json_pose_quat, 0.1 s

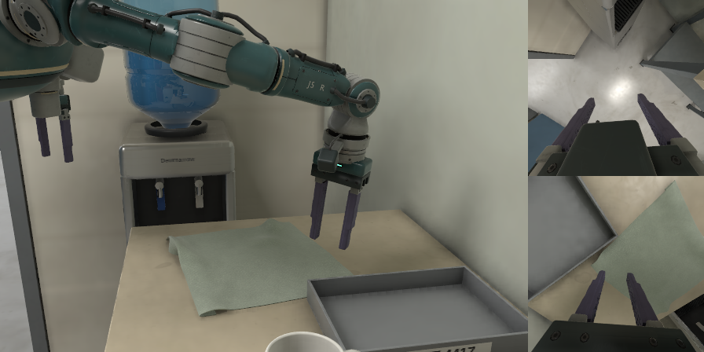R 248 -515 80, 0 13 -99, -9 99 13, 40. L 226 190 115, 0 0 -100, 0 -100 0, 80. Camera -412 -857 409, 78 55 -30, 58 -81 0
{"right": {"position": [0.248, -0.515, 0.080], "rotation": [0.004, -0.043, 0.997, 0.065], "gripper": 0.040}, "left": {"position": [0.226, 0.190, 0.115], "rotation": [0.000, 1.000, 0.000, 0.000], "gripper": 0.080}}

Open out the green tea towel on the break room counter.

{"right": {"position": [0.237, -0.504, 0.105], "rotation": [0.005, -0.043, 0.998, 0.040]}}
